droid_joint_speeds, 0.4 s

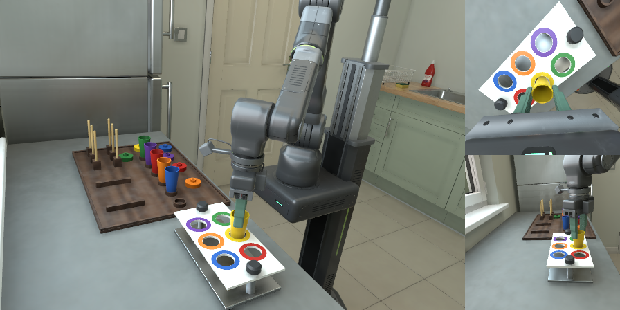R joints -41 34 88 0 57 79, 464 266 108, 0 0 -100, -62 -78 0, 40. Torso joints 455. Base. Camera 836 800 523, -49 -78 -39, -86 50 9

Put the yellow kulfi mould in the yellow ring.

[0.00, 0.08, 0.04, 0.00, -0.12, 0.00, 0.73, 0.000, 0.000, 0.000, 0.000]
